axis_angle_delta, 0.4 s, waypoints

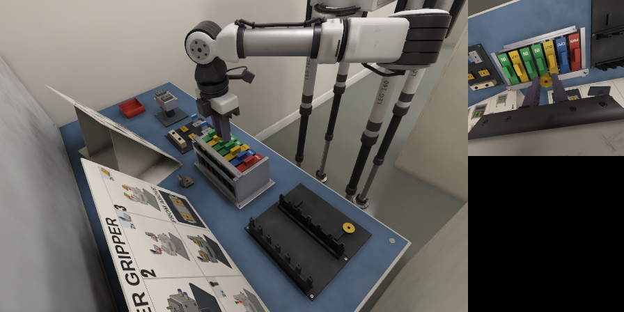R 699 10 171, 0 0 -100, 4 100 0, 23. Base. Camera 940 423 535, -39 -62 -68, -77 62 -12

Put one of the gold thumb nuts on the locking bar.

position: 1.9 -7.9 0.0; rotation: 0.02 0.03 1.00 0.5; gripper: 0.0
base: 0.0 0.0 0.0
